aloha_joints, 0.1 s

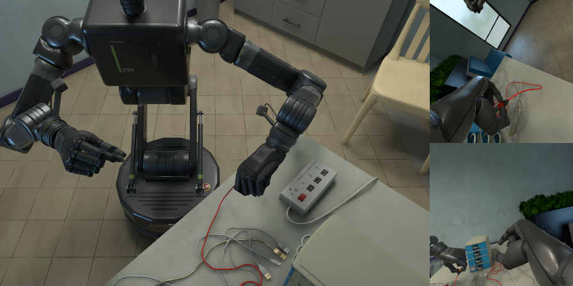R joints 56 27 -33 116 -123 39 -128, 520 26 296, 10 92 -37, 82 14 55, 6, tips 16 31 124, 16 61 125, 7 44 74, -10 40 66, -21 39 59. L joints 46 62 -16 107 86 -74 -38, 513 322 140, 29 4 -96, -49 87 -11, 6, tips 18 -29 107, 18 -56 109, 6 -44 65, -10 -42 57, -22 -42 52. Torso joints 179. Camera 942 224 826, -65 1 -76, 1 100 0
[0.795, 1.089, -0.273, 1.875, 1.509, -1.286, -0.665, 0.06, 0.018, -0.029, 0.107, 0.018, -0.056, 0.109, 0.006, -0.044, 0.065, -0.010, -0.042, 0.057, -0.022, -0.042, 0.052, 0.981, 0.479, -0.579, 2.030, -2.151, 0.686, -2.234, 0.07, 0.016, 0.031, 0.124, 0.016, 0.061, 0.125, 0.007, 0.044, 0.074, -0.010, 0.040, 0.066, -0.021, 0.039, 0.059, 0.179]

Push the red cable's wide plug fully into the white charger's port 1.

[0.802, 1.068, -0.270, 1.873, 1.586, -1.313, -0.793, 0.00, 0.018, -0.031, 0.105, 0.020, -0.051, 0.106, 0.006, -0.044, 0.065, -0.010, -0.042, 0.057, -0.021, -0.041, 0.052, 0.926, 0.471, -0.627, 2.002, -2.151, 0.502, -2.395, 0.12, 0.015, 0.028, 0.124, 0.014, 0.066, 0.125, 0.006, 0.044, 0.074, -0.010, 0.040, 0.066, -0.021, 0.039, 0.060, 0.179]
